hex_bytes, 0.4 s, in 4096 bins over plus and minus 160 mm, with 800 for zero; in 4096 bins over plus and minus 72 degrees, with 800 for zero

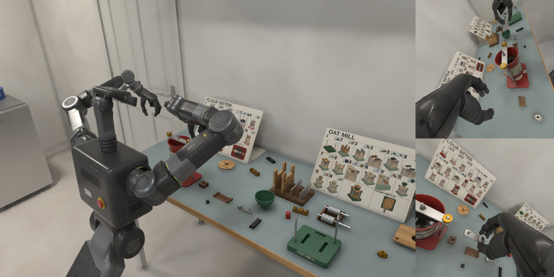R -83 696 1359, 1 100 0, 76 0 65, 15, tips 15 32 124, 24 62 125, 6 61 125, -10 43 56, -22 42 51. L -340 685 1657, 0 100 0, -98 0 18, 36, tips 15 -21 125, 24 -72 126, 6 -72 125, -10 -40 66, -22 -39 60. Base. Camera 991, -3 46 89, 100 6 0

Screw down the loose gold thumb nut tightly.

B2D8387E3807808831FF78008008008008008008008008008008008008008008008008008008008008009ED800800800800800800800800800800800800800800800800800800
